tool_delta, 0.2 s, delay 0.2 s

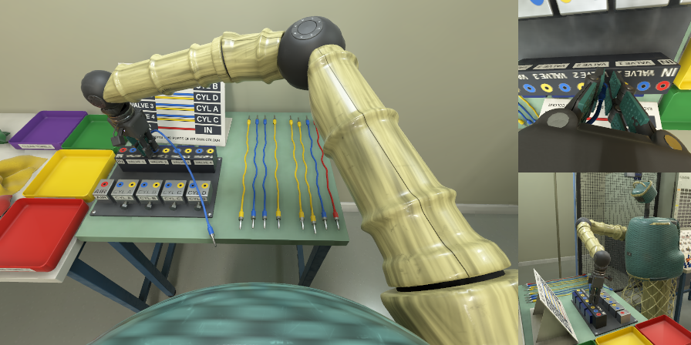R -353 525 558, 6 98 17, -93 0 36, 12. Camera 1450, 0 76 66, 100 0 0

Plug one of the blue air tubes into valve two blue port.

R500500503500501500488
